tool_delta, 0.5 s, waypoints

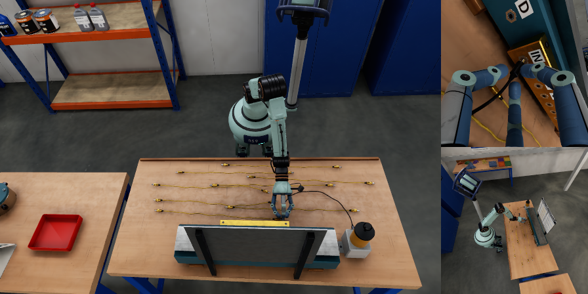R 160 1247 592, -5 47 -88, -88 -44 -18, 20, tips 0 -18 147, 16 9 146, -16 9 147. Base. Camera 1310, -8 78 62, 100 10 0

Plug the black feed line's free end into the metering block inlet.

R497499501500500500490t500505500i496498500m503497499 B500500500
